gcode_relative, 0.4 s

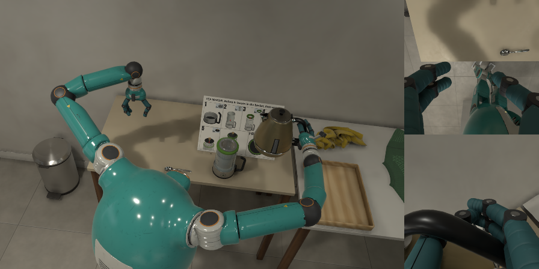R 722 -259 382, 83 56 0, 43 -63 -65, 0, tips 0 4 141, 12 3 144, -12 6 144. L 337 385 330, -1 -1 -100, 45 -89 0, 55, tips 0 37 146, 12 -36 147, -12 -35 146. Base. Camera -517 -492 1469, 59 36 -72, 58 -81 7

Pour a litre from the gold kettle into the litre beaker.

T1 G91 G1 X-0.7 Y0.0 Z-2.2
T2 G91 G1 X0.6 Y-0.2 Z-0.2 A0.0 B0.0 C0.0 S54.8
